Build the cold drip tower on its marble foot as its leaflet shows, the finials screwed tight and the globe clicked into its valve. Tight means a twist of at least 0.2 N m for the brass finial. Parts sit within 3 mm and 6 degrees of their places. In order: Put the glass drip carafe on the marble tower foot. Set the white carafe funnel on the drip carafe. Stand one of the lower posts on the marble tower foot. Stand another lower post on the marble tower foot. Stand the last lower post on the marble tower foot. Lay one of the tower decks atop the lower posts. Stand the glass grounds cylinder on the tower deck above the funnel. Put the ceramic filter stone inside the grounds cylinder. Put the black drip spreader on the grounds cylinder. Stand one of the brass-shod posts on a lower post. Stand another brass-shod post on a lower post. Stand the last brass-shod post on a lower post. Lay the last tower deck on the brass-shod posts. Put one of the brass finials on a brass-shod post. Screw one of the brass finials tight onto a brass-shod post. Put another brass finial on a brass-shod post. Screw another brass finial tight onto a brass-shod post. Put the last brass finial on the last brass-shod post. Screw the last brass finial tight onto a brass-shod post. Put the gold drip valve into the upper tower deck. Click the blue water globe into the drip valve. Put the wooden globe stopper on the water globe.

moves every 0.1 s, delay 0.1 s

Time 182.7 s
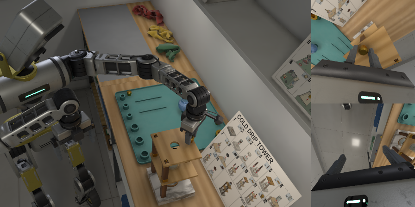C544 R439711417500600500578500563110e377680389 L538730445499600500460500408034e497689502

L500504500500447500500
L500501500500445500500
L499499500500445500500e500498502
L500500500500444500500
L500500500500444500500
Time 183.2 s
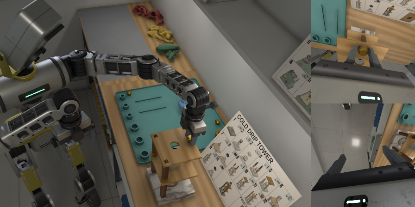C544 R439711417500600500578500563110e377680389 L538730445500600499559500419034e497689503

L500500500500445500500
L500499500500445500500e500496500
L500500500500444501500
L500499499500444500500
L500500500500445500500
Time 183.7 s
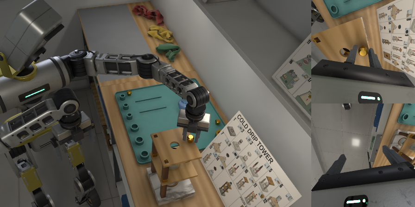C544 R439711417500600500578500563110e377680389 L538730445500600500600500510034e497689503

L500499500500445500500
L500500500500444500500e500498499
L500500500500444500500
L500499500500445500500
L500499500500445500500
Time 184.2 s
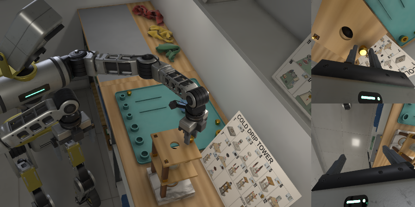C544 R439711417500600500578500563110e377680389 L538729445501600500542500591034e497689503

L500500500500444500500e499498501
L500500500500444500500
L500499500499445500500
L500500500499445500500
L500500501500444500500e500498500
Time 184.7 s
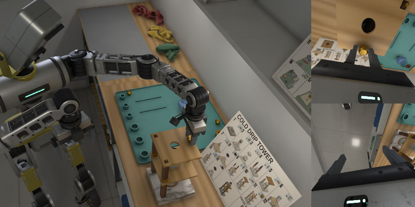C544 R439711417500600500578500563110e377680389 L538729445500600500443500582034e497689503

L500499500500444500500
L500499500500446500500
L500500500500463500500
L500500500500485500500
hold
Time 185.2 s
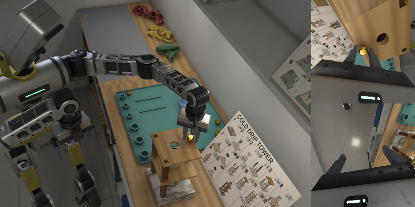C544 R439711417500600500578500563110e377680389 L538729445500600500405500531034e497689503

hold
L500500500500501500466
hold
L500500500500500500500
hold
